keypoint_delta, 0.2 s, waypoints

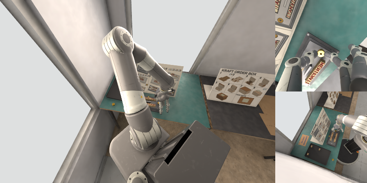R 193 774 442, 0 100 -3, 31 -3 -95, 18, tips 0 -22 175, 30 95 176, 0 19 177, -30 94 176. Base. Head -42 54. Camera 828, 0 81 59, 100 0 0

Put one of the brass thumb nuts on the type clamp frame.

R500503499507500489493501515t500513496i500500500m500480492r500500500 B500500500
